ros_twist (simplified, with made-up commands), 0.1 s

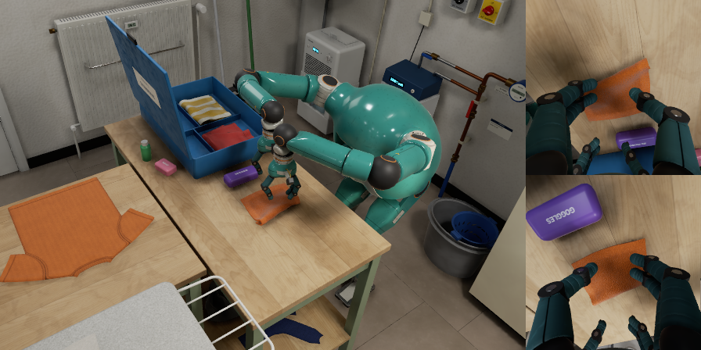R 486 -57 896, 0 0 -100, -94 34 0, 45, tips 0 -31 145, 12 31 147, -12 31 146. L 531 71 899, 0 0 -100, 94 -34 0, 45, tips 0 31 145, 12 -30 146, -12 -31 146. Base. Camera 1243 947 1925, -45 -62 -64, -83 56 4

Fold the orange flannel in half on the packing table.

right_twist: {linear: {x: -0.039, y: 0.005, z: -0.017}, angular: {x: 0.03, y: 0.02, z: -0.67}}
right_gripper: {position: 0.046}
right_thumb: {thumb_x: 0.000, thumb_y: 0.000, thumb_z: 0.000}
right_index: {index_x: 0.000, index_y: 0.000, index_z: 0.000}
right_middle: {middle_x: 0.000, middle_y: 0.000, middle_z: 0.000}
left_twist: {linear: {x: 0.041, y: -0.042, z: -0.015}, angular: {x: 0.00, y: 0.01, z: -0.69}}
left_gripper: {position: 0.042}
left_thumb: {thumb_x: 0.000, thumb_y: 0.000, thumb_z: 0.000}
left_index: {index_x: 0.000, index_y: 0.000, index_z: 0.000}
left_middle: {middle_x: 0.000, middle_y: 0.000, middle_z: 0.000}
cmd_vel: {linear: {x: 0.000, y: 0.000}, angular: {z: 0.00}}
